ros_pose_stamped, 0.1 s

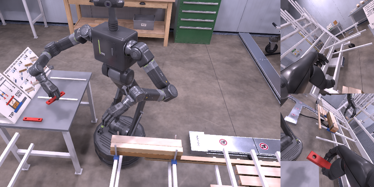R 412 -210 248, 0 0 -100, 1 100 0, 23, tips 15 27 124, 24 64 125, 6 65 125, -10 42 56, -22 42 51. L 433 313 349, 31 -14 -94, -84 41 -34, 60, tips 15 -9 124, 21 -84 125, 4 -84 125, -12 -85 122, -27 -87 109. Base. Camera 1008 874 1261, -63 -40 -66, -55 83 2
right_pose: {position: {x: 0.4120, y: -0.2102, z: 0.2476}, orientation: {x: 0.003, y: 1.000, z: 0.001, w: 0.001}}
right_gripper: {position: 0.0226}
right_thumb: {thumb_x: 0.0151, thumb_y: 0.0267, thumb_z: 0.1239}
right_index: {index_x: 0.0238, index_y: 0.0642, index_z: 0.1255}
right_middle: {middle_x: 0.0057, middle_y: 0.0645, middle_z: 0.1248}
right_ring: {ring_x: -0.0105, ring_y: 0.0420, ring_z: 0.0561}
right_little: {little_x: -0.0219, little_y: 0.0416, little_z: 0.0508}
left_pose: {position: {x: 0.4325, y: 0.3129, z: 0.3493}, orientation: {x: -0.521, y: 0.835, z: -0.144, w: 0.098}}
left_gripper: {position: 0.0596}
left_thumb: {thumb_x: 0.0151, thumb_y: -0.0094, thumb_z: 0.1243}
left_index: {index_x: 0.0207, index_y: -0.0839, index_z: 0.1255}
left_middle: {middle_x: 0.0041, middle_y: -0.0840, middle_z: 0.1250}
left_ring: {ring_x: -0.0124, ring_y: -0.0847, ring_z: 0.1217}
left_little: {little_x: -0.0273, little_y: -0.0870, little_z: 0.1094}
base: {forward: 0.0000, left: 0.0000, turn_left: 0.000}

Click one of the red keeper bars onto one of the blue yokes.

right_pose: {position: {x: 0.4118, y: -0.2122, z: 0.2474}, orientation: {x: 0.003, y: 1.000, z: 0.002, w: 0.000}}
right_gripper: {position: 0.0080}
right_thumb: {thumb_x: 0.0172, thumb_y: 0.0466, thumb_z: 0.1175}
right_index: {index_x: 0.0217, index_y: 0.0534, index_z: 0.1221}
right_middle: {middle_x: 0.0054, middle_y: 0.0548, middle_z: 0.1209}
right_ring: {ring_x: -0.0103, ring_y: 0.0419, ring_z: 0.0563}
right_little: {little_x: -0.0214, little_y: 0.0412, little_z: 0.0516}
left_pose: {position: {x: 0.4323, y: 0.3106, z: 0.3501}, orientation: {x: -0.521, y: 0.836, z: -0.143, w: 0.098}}
base: {forward: 0.0004, left: 0.0052, turn_left: 0.009}
